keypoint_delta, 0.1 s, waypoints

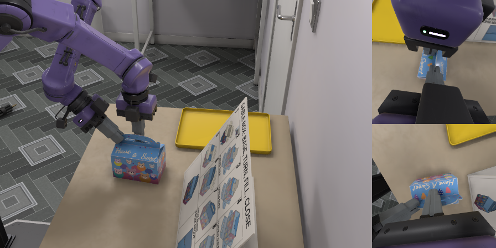R -125 718 929, 1 100 4, 97 0 -22, 0. L -182 723 924, 69 71 -16, -23 1 -97, 1. Base. Camera 837, 0 59 81, 100 0 0

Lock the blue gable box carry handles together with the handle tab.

R500501500496500501505500499 L500501500501499504499499495 B500500500
